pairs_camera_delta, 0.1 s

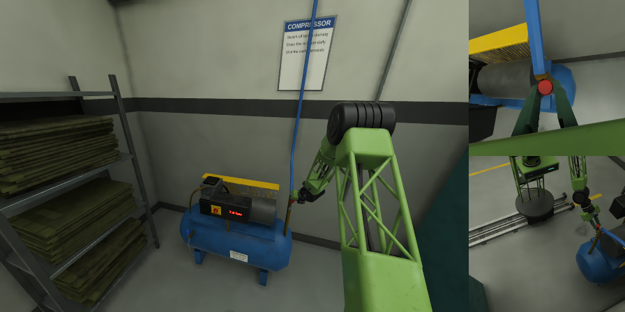R 388 284 1029, -7 42 90, 99 16 0, 23. Base. Camera 1502, 0 -92 -38

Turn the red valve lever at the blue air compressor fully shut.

position x=+14 y=+5 z=-1 rotation rx=+2.6 ry=-3.2 rz=+7.7 grip=-12 | base forward=+0 left=+0 turn_left=+0.0
